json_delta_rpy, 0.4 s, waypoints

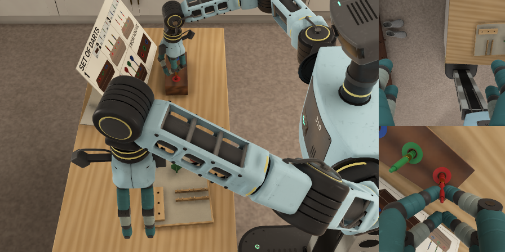R 463 -473 107, 6 5 -100, -63 77 0, 0, tips 18 -7 130, 19 8 131, -19 5 130, -19 -5 130. L 502 268 525, 0 0 -100, 0 -100 0, 112, tips 19 66 131, 19 -66 131, -19 -66 131, -19 66 131. Base. Camera 423 666 1194, -1 -63 -78, -100 3 -1

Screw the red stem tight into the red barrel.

{"right": {"position": {"x": -0.2, "y": -0.5, "z": -0.2}, "rotation": {"roll": 0.2, "pitch": -0.2, "yaw": 0.0}, "grip": 0.10, "thumb": {"thumb_x": -0.2, "thumb_y": -6.9, "thumb_z": 0.4}, "index": {"index_x": 0.0, "index_y": 6.4, "index_z": 0.4}, "middle": {"middle_x": 0.0, "middle_y": 7.1, "middle_z": 0.5}, "ring": {"ring_x": 0.0, "ring_y": -7.6, "ring_z": 0.5}}, "left": {"position": {"x": 0.4, "y": -0.7, "z": 0.2}}, "base": {"forward": -0.1, "left": 0.0, "turn_left": 0.0}}
